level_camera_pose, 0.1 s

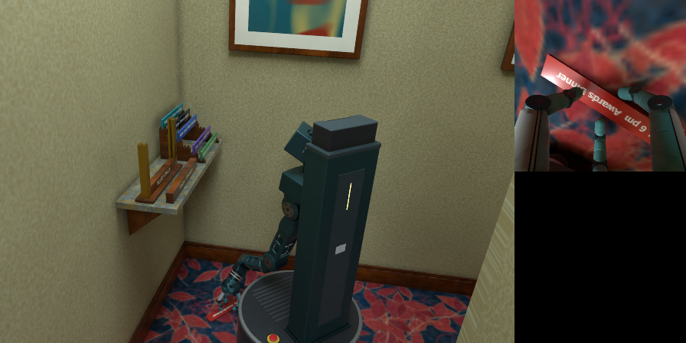R -82 1503 1617, -14 98 -13, 72 20 66, 62, tips 0 -39 153, 34 20 153, -34 20 152. Base. Camera 1529, 2 42 91, 100 -5 0
R480876654486598487572520566062t500500500i500500500m500500500 B500500500

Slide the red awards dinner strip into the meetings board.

R480878654486598487572519567062
